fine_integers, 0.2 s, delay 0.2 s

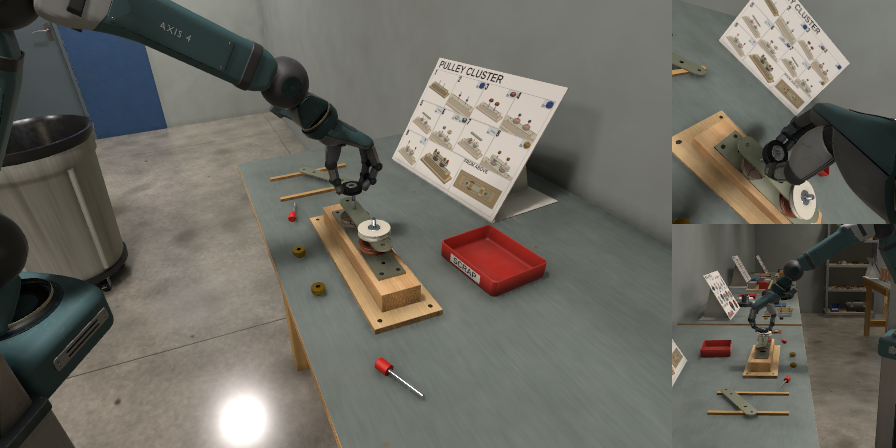R 409 -457 146, 0 0 -100, 59 -81 0, 33, tips 15 21 124, 21 69 126, 4 68 125. Base. Camera -323 -593 505, 84 20 -51, 19 -98 -7
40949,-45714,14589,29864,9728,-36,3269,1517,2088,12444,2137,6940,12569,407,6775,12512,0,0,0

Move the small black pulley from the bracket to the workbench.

40998,-45721,15229,29866,9736,-25,1787,1685,3519,12149,2076,5790,12275,451,6442,12395,1,-1,1
